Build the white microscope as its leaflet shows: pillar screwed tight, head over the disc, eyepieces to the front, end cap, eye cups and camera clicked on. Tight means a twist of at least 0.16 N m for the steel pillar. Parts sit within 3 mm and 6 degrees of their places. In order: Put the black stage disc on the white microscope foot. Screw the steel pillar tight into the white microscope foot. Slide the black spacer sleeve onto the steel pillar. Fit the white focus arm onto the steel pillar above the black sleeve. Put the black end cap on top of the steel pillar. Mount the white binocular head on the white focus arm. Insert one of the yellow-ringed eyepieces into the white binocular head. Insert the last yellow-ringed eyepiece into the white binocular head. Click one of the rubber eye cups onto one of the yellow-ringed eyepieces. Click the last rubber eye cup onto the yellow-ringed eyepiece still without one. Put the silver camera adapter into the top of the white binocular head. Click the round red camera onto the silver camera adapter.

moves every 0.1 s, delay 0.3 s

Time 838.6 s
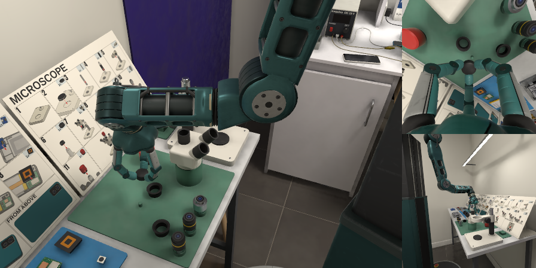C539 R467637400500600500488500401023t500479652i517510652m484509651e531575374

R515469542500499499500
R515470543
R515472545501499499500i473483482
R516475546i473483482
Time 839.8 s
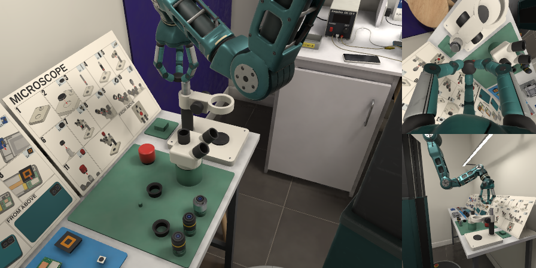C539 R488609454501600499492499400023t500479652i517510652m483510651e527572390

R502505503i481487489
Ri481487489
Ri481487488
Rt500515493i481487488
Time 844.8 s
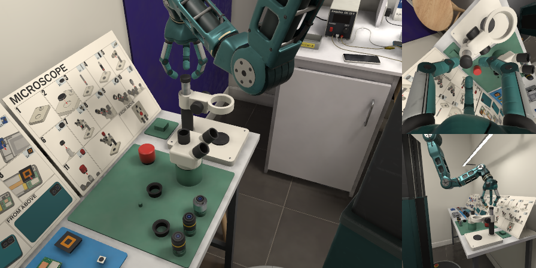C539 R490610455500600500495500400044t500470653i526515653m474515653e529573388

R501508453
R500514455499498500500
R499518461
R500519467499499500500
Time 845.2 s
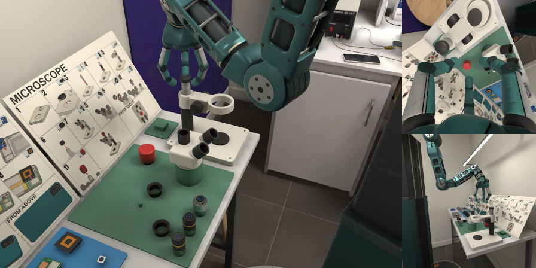C539 R490609435500600501499501400044t500470653i526515653m474515653e537575377

R500518473499499500500
R500516480
R500514486
R500510491
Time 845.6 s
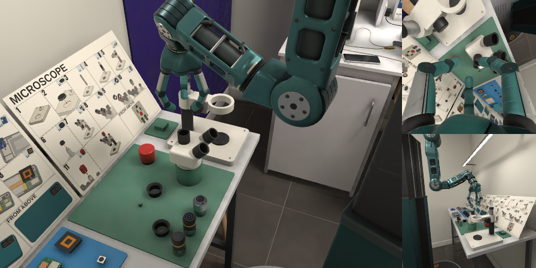C539 R490616421500600501501501400044t500470653i526515653m474515653e546576371

R500505496500499500500
hold
hold
R499509501
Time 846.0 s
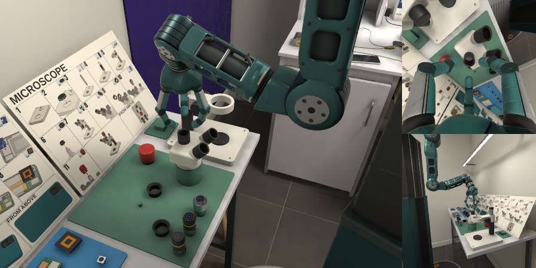C539 R490621415500600501501501400044t500470653i526515653m474515653e549576370

R498519501499500501500
R499522500
R500520500
R500516500
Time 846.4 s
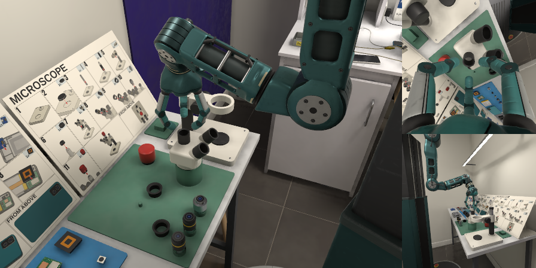C539 R490624416500600500502500400044t500470653i526515653m474515653e549576369

R500512499
R500506499
R500502500
hold
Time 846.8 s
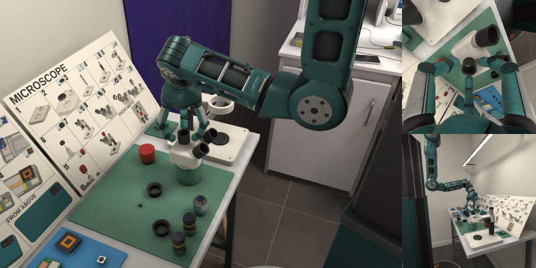C539 R489631416500600500502500400044t500470653i526515653m474515653e549576369

hold
Rt500503500i497498500m503498500
Rt500505500i495497500m505497500
Rt500505500
Rt500505500i495497500m505497500
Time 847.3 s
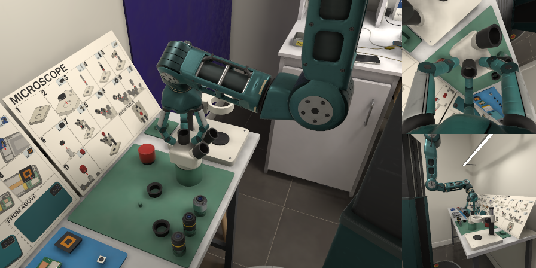C539 R489633416499600500502500400043t500470653i526515653m474515653e549575369

Rt500505500i495497500m505497500
Rt500505500i495497500m505497500
Rt500505500i499500500m505497500
Rt500505498i493496497m506496497
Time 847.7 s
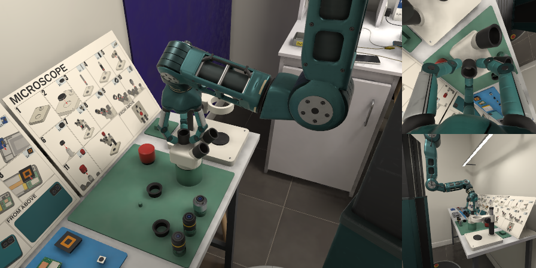C539 R489633416499600500502500400030t500477653i520512653m480512653e549575369

Rt500514493i482490490m517490490
Rt500517491i477487487m521488487
Rt500518491i477487486m522487486
Rt500519490i475486484m524486484
Rt500521489i473484482m527485482
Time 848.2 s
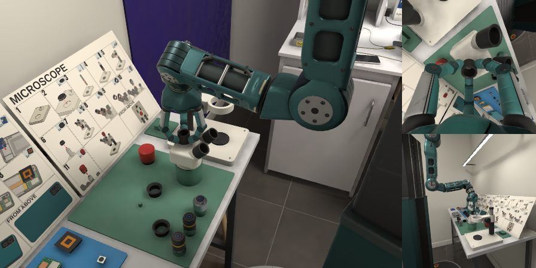C539 R489633416499600500502500400025t500480652i518511652m482510652e549576369

Rt500522488i472484481m528484481
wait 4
R500498500
hold
hold
R500491500
R500483500
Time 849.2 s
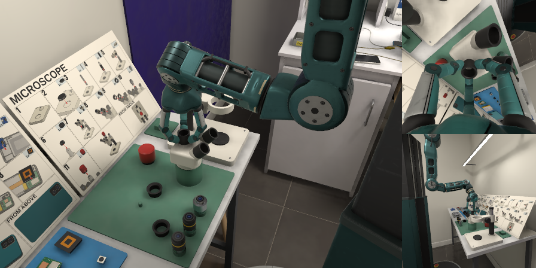C539 R489633416500600500502500400024t500480652i518510652m483510652e549576369

R500476500
R500469500
R500468500
R500469501
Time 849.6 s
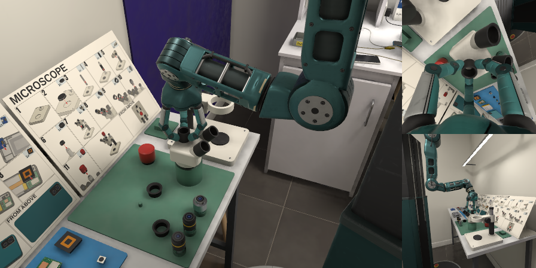C539 R490629416500600500502500400024t500480652i518510652m483510652e549576369

R502467503499500498500
R504461507
R508458515499501498500
R513457523499501497500
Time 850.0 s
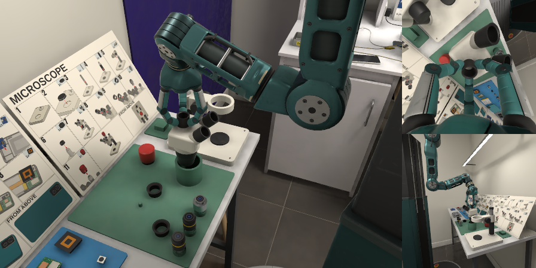C539 R490616416499600500502500400024t500480652i518510652m483510652e547576370

R518459529499500497500
R521463533499500497500
R523471535499500497500
R524479535499500497500
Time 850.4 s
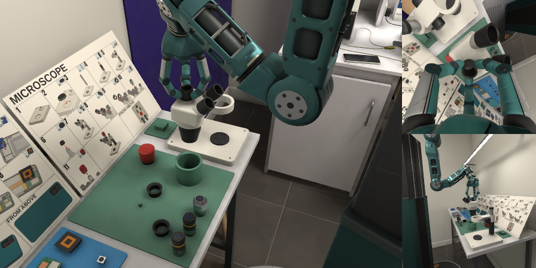C539 R495597425502600498501498400024t500480652i518510652m483510652e538576376

R523489534
R521496532500500498500
R516501527
R512503521
